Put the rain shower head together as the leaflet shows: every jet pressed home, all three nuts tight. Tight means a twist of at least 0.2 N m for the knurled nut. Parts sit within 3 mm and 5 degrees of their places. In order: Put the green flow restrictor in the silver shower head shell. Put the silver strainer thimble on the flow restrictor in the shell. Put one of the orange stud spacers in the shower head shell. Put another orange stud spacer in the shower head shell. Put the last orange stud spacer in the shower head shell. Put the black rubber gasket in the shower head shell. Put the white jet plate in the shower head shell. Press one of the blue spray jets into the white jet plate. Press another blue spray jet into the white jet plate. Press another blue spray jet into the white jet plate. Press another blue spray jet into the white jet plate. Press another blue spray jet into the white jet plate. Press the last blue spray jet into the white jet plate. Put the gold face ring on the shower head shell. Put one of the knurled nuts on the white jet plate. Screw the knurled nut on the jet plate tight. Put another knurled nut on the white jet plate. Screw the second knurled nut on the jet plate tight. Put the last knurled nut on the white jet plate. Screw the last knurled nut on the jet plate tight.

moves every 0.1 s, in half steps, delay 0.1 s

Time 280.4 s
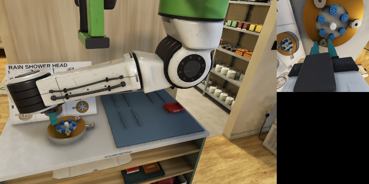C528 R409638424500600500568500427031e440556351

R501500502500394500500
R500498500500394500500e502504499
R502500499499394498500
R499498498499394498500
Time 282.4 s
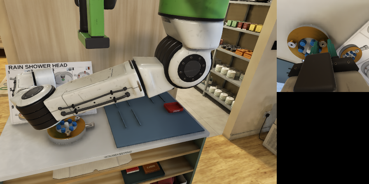C528 R409639424501600500409501542031e444566350

hold
R500500500500500500484
hold
hold
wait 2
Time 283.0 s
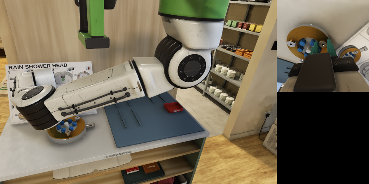C528 R409639424501600500409501542025e444566350

hold
R498500501501524502500e496490498
R498500501501568502500
R498500501501602502500
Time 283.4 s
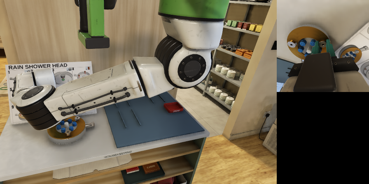C528 R409639424501600500412501547024e444566350

R498500501501612502500e494484500
R498502501501614502500
R498502501501614502500
R498502501503614500500e497488497
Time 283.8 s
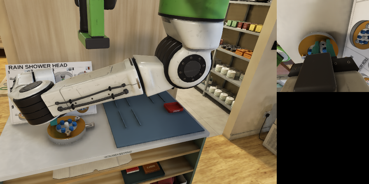C528 R409639424501600499480501598024e442562351

R498502501503614500500
R498502501501614502500e496486501
R498502501501614502500
R498502501501614502500
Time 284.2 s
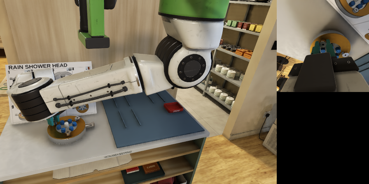C528 R409639424501600500558500581024e441560351

R498502501501614502500e496488501
R498502501503614500500
R498502501501616502500
R498502501501614502500e497490503
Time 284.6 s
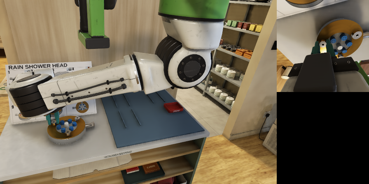C528 R409639424501600500599499512024e441558351

R498502501501614502500
R498502501501614502500
R498502501501614502500e497492503
R498502501501614502500
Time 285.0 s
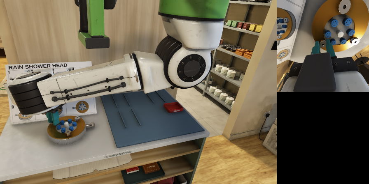C528 R409639424501600500576499435024e440556351

R498502501501614502500
R498502501501614502500e498494501
R498502501503616500500
R498502501503590500500
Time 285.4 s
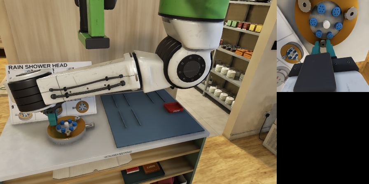C528 R409639424501600499514499401024e440555352

R498502501501546502500
R498502501501514502500
hold
hold
